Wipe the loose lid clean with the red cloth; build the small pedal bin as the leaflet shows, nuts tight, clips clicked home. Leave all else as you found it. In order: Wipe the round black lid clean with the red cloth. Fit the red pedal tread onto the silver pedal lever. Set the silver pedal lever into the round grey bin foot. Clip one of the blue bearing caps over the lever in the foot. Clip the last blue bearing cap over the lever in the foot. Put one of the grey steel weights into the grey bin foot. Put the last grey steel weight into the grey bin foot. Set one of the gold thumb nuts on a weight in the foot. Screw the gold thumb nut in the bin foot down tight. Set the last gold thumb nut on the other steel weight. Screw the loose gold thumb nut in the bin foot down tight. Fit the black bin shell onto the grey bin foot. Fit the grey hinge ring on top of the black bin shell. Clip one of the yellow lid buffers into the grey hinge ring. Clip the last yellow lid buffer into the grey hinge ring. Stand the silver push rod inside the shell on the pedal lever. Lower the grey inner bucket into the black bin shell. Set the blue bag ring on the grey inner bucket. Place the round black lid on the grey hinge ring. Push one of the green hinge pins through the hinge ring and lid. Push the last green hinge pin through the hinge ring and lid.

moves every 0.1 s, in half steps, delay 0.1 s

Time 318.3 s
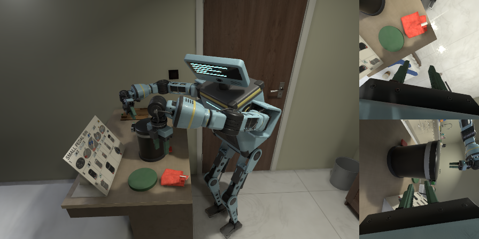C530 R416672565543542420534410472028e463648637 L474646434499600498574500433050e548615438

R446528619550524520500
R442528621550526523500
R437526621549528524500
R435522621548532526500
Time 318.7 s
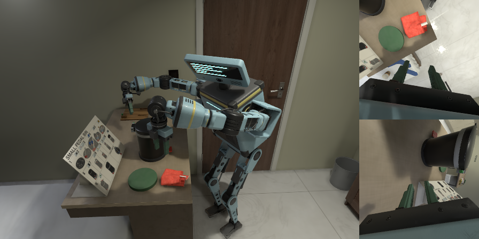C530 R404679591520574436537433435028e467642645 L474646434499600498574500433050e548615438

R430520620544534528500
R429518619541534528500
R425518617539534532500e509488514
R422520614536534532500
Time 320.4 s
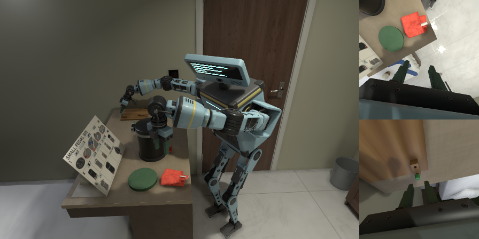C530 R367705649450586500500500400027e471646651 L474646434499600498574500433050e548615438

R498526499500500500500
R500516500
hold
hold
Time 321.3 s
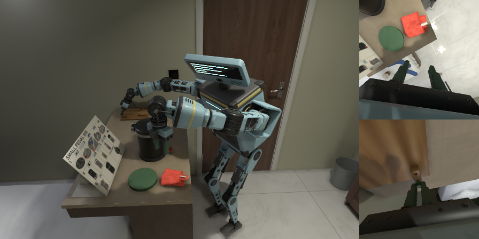C530 R367711648450587499500499400012e470648649 L474646434499600498574500433050e548615438

R500474500
R501448498
R505422494508502503500
R511406486515504506500e522460527
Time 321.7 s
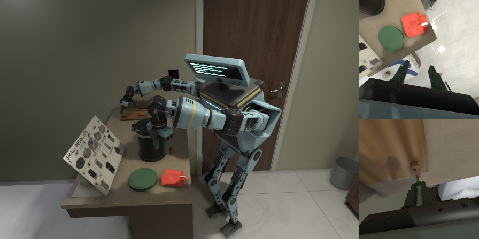C530 R367703648450586500500500400012e472645652 L474646434499600498574500433050e548615438

R520400467522506511500e527462530
R526404449525506514500e520470523
R519406434528508516500
R509412427529508514500
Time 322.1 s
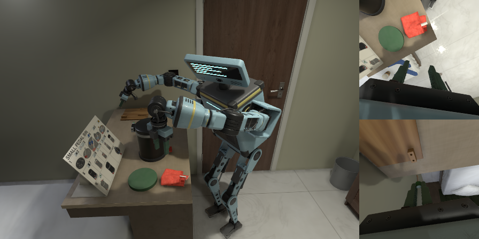C530 R371684642443581514496514401012e476639656 L474646434499600498574500433050e548615438

R501414421529508514500
R497418423526508515500
R498432436519506512500
R499448454512502507500
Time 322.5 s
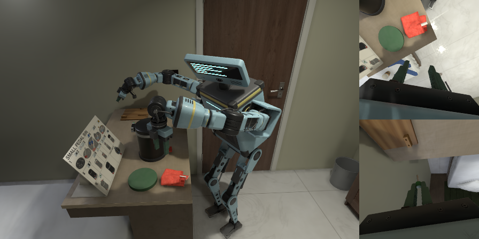C530 R372665625436569534487534407012e471632649 L474646434499600498574500433050e548615438

R500472477
hold
hold
hold
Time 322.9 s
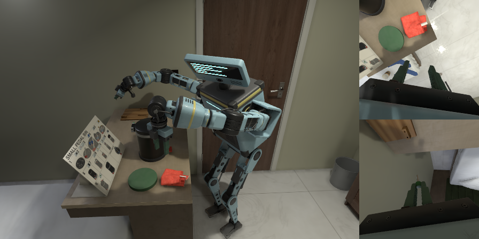C530 R372658619435565538485538409012e469629645 L474646434499600498574500433050e548615438

hold
hold
B500503499
B501507497
B501511496
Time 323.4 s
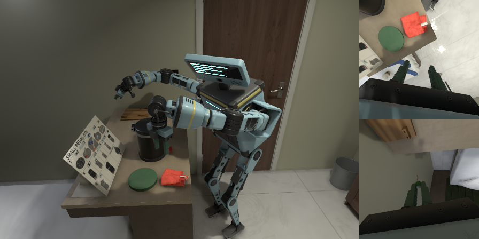C530 R372658619435565538485538409012e469629645 L474646434499600498574500433050e548615437

B501514495
B501517493
B501519492
B502522491
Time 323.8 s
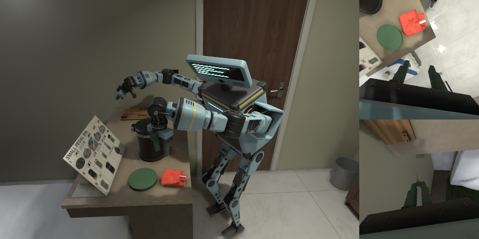C530 R376658617435565539484538409012e473629641 L475646430499600498573500432050e549615433

B502525490
B502528489
B502531489
B503533488
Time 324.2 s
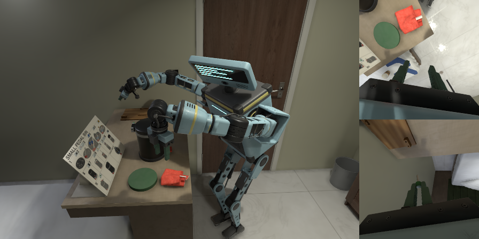C530 R382658614436565541481538410012e481629635 L476646424499600498571500430050e550615424

B503534486
B503535486
B503537486
B503538485
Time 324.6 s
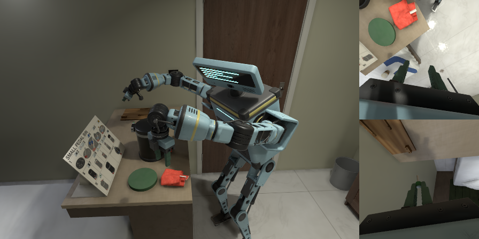C530 R391658608438565543477538410012e490629625 L477646415499600498568500427050e551615412

B503538485
B503539485
B503539485
B503538485
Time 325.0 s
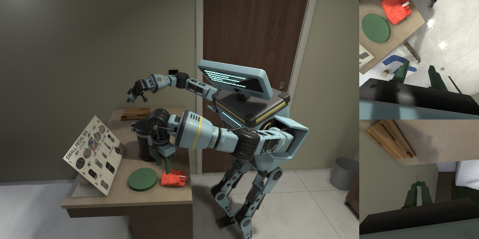C530 R401658601440565546473538411012e501629614 L478646404498600498565500424050e552615398

B503538485
B503537485
B503536486
B503534487
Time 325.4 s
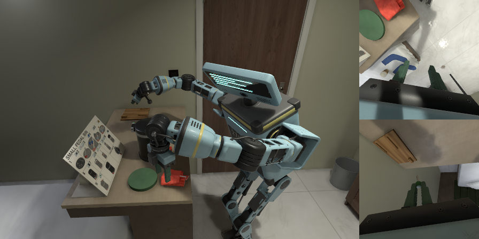C530 R410658594442565549469538413012e511629602 L478646394498600499561500421050e552615384

B503532487
B502530488
B502528489
B502526490
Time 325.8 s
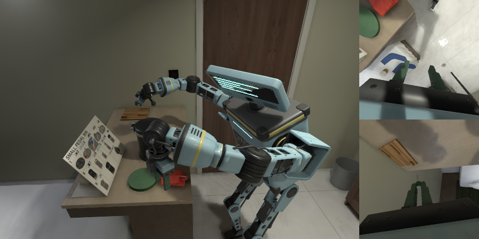C530 R418658588444565551466538414012e519629592 L478646385498600499558500419050e551615373

B502523491
B501520492
B501517494
B501513495
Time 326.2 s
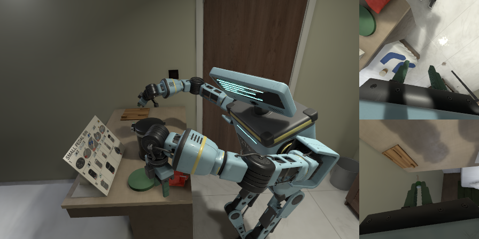C530 R424658583446565553464538415012e524629584 L478646378498600499556500417050e550615364

B501510496
B501507497
hold
hold
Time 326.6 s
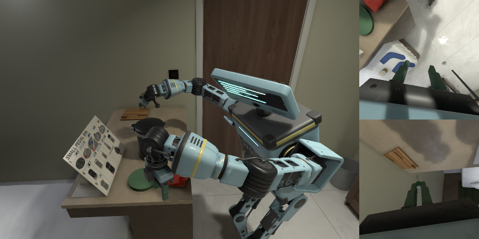C530 R426658581446565553462538416012e527629580 L478646375498600499555500416050e550615360

hold
hold
hold
R499500494
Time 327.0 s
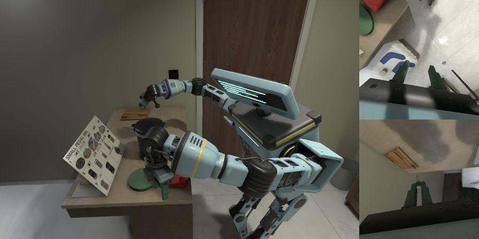C530 R426658581446565553462538416012e526629581 L478646376498600499555500416050e550615360

R494506468
R485512436
R473510405504502501500
R467502388510502503500
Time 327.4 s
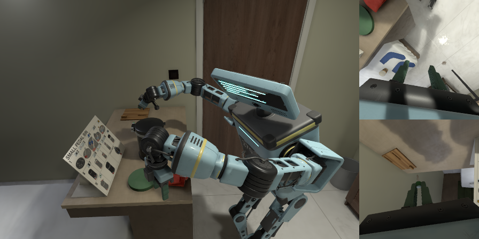C530 R424659574446565553462538416012e524629577 L478646376498600499555500416050e550615360

R466488382522504507500
R471476386534508511500e439478387
R475468386543510512500
R477462388546512515500
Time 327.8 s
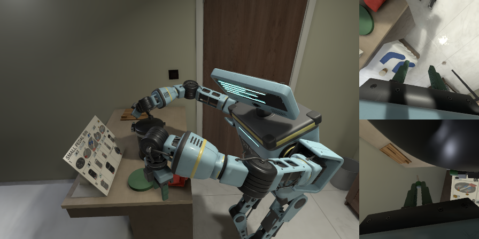C530 R417657549446553565457549424012e511625557 L478646376498600499555500416050e550615360

R483464385549512514500
R493470382552510517500
R503486382554510518500
R512508384554512518500
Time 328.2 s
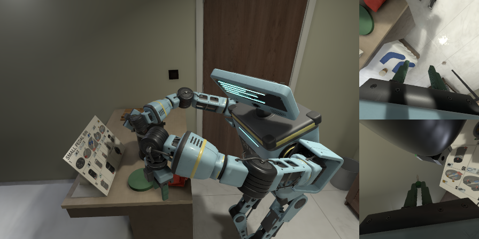C530 R414650524449519583445567450012e502627526 L478646375498600499555500416050e550615360

R524540398552510517500
R531566418548508516500
R530572457539506514500
R524564491530506510500
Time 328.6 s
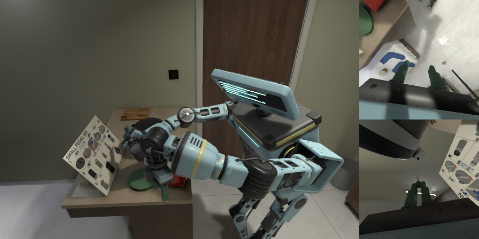C530 R419657502456480587433572483012e503646498 L478646375498600499555500416050e550615360

R512538524518504506500
R502516537
R498500529
hold
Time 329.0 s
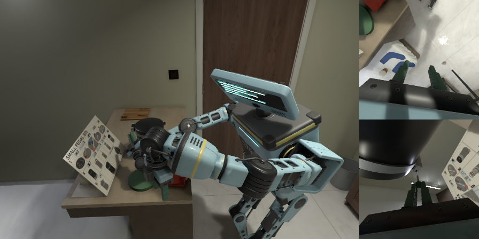C530 R422666505459464584429570496011e504656498 L478646376498600499555500416050e550615360

hold
R500500500
R500500503
R498498509
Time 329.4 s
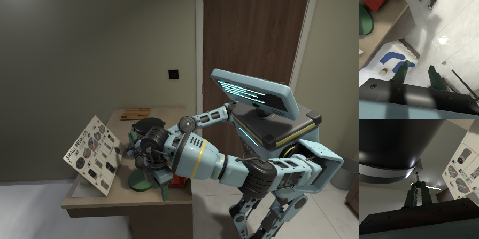C530 R422666506459465584429570495012e503655499 L478646375498600499555500416050e550615360

R498498513
R499500512
R500500510
R500498507
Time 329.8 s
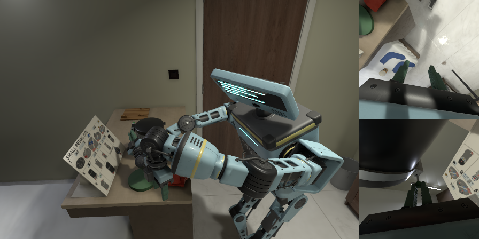C530 R422666508459465584429571495012e503654501 L478646376498600499555500416050e550615360

R498498506
hold
R498502503
hold
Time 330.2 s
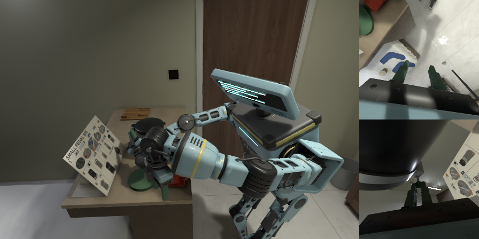C530 R421666509460465584429570495012e502654502 L478646376498600499555500416050e550615360

R500504503
R502502504
hold
R500500513
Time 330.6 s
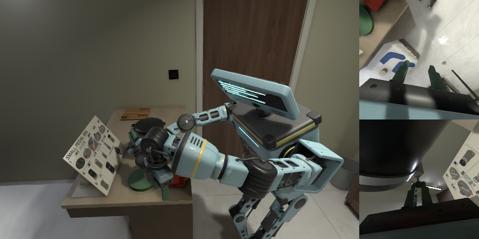C530 R421666510459464584429570496012e502653503 L478646375498600499555500416050e550615360

R498500519
R496500525
R497500520
R499502512
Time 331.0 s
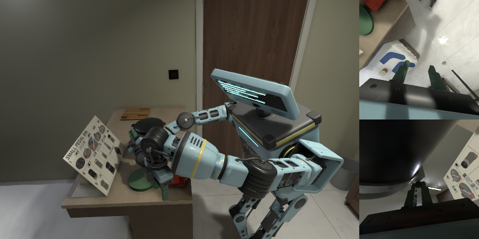C530 R421666513459465584429570496012e501652506 L478646376498600499555500416050e550615360

R501502506
hold
hold
R499500502
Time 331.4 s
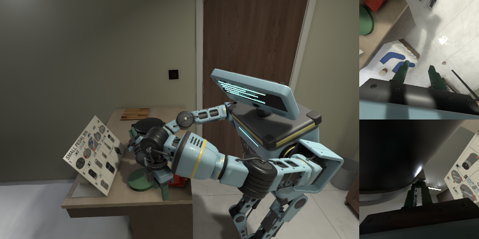C530 R421666515459464584429570495012e501651507 L478646375498600499555500416050e550615360

R500500503
R500500510
R501500516
R501500516
hold
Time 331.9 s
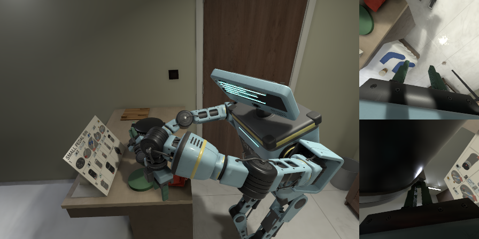C530 R421666516459465584429571495012e501651508 L478646375498600499555500416050e550615360

hold
hold
R502500507500502500540
R502500507500502500540
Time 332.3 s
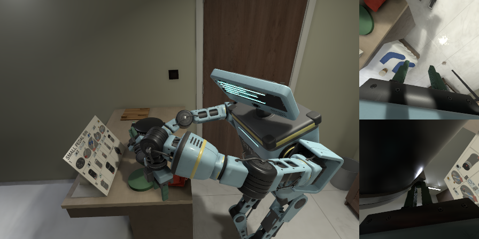C530 R421666516458464584429571495012e501650509 L478646375498600499555500416050e550615360

R502500504500502500540
R499504504500502500540
R500502503500502500540
R502500501500500500540
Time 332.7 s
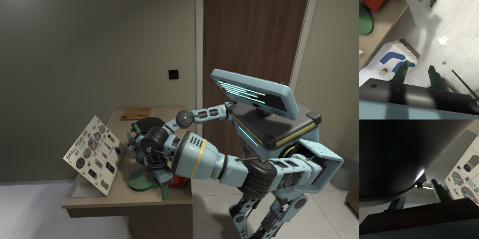C530 R421666517460464584429571496069e501651509 L478646376498600499555500416050e550615360

R501498498499500502531
hold
hold
hold
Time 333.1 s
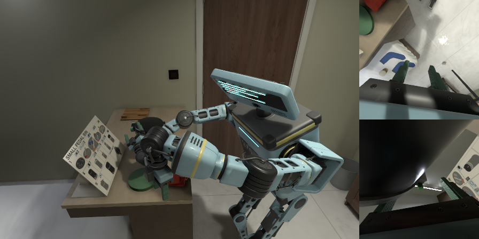C530 R421666517460464584429570496107e501651508 L478646376498600499555500416050e550615360

R501500488
R501500468
R501498456494498495500
R498492459483498490500
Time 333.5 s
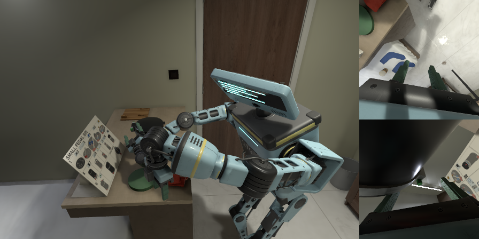C530 R421666512460465585429570495107e501652506 L478646376498600499555500416050e550615360

R497478478466496482500
R496468502450494473500
R497458520440492467500
R498464526435488464500
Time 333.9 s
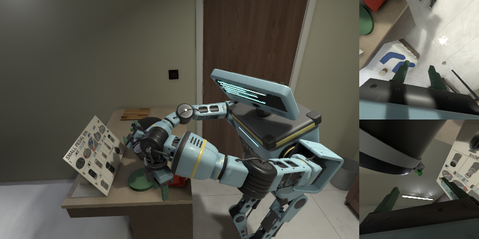C530 R421660509453498588442576471107e501641508 L478646375498600499555500416050e550615360

R498468529434486465500
R499474532434484465500
R499478534432482467500
R500480537433482470500
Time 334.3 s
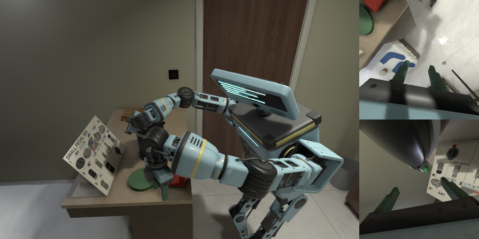C530 R420654516451552570467563430107e503625528 L478646375498600499555500416050e550615360

R501486538433480470500
R502492541433478473500
R502506537438480476500
R504524528446482479500
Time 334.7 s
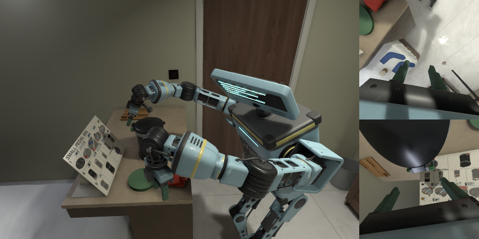C530 R421651524458587526491524403107e507623547 L478646375498600499555500416050e550615360

R502536517461486486500
R502542507480494493500
R503534500494498498500
R501516498
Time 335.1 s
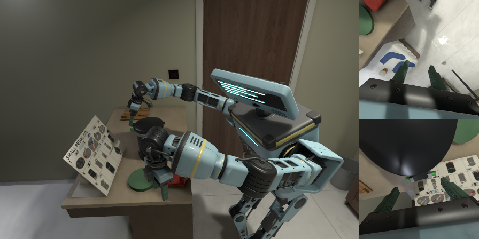C530 R421659527465594500500500400107e509628555 L478646376498600499555500416050e550615360

hold
hold
hold
R496516495
R496532489500498500500
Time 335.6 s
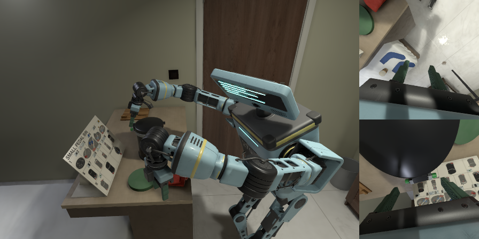C530 R422660527465594500500500400107e509629556 L478646376498600499555500416050e550615360

R499538492
R501532498e503508510
R500520500
hold
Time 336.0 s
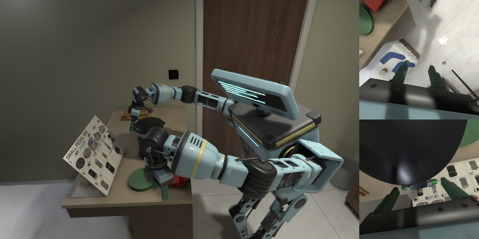C530 R421667526465594500501501400107e509632557 L478646375498600499555500416050e550615360

hold
R500500500
R500500500498500499475
hold
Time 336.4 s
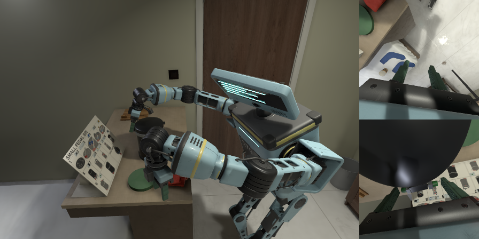C530 R421668526465594500501500400107e509632557 L478646375498600499555500416050e550615360

R500502500500500500500
hold
hold
hold
R499502502500500500505
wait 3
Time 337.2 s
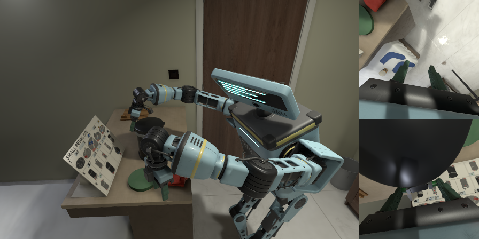C530 R421668525466594499501500400087e509632557 L478646375498600499555500416050e550615360

hold
R500502500500500500515
hold
hold
hold
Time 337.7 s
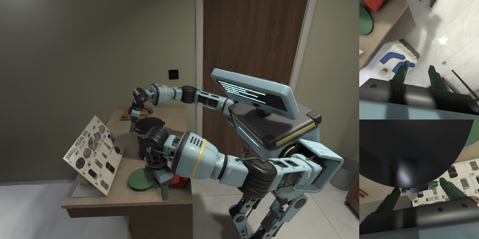C530 R421668526466594499501500400102e509632557 L478646376498600499555500416050e550615360

R500482500
R500454500
R502422491
R504400478
